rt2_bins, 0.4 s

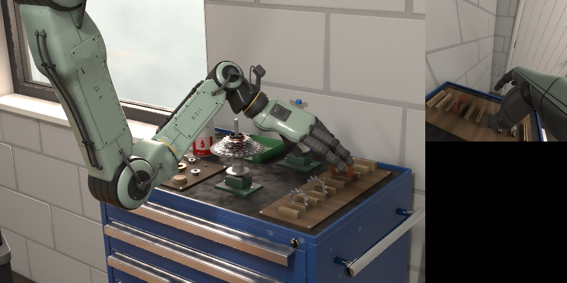R 648 93 114, 48 12 -87, 39 -92 9, 95, tips 19 19 148, 27 106 150, 5 161 140, -19 155 133. Base. Camera -190 -1109 656, 42 85 -33, 89 -46 -5

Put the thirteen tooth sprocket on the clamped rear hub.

0 131 125 94 138 122 106 45 128 128 128 128 128 128 128 128 128 128 128 128 128 128 128
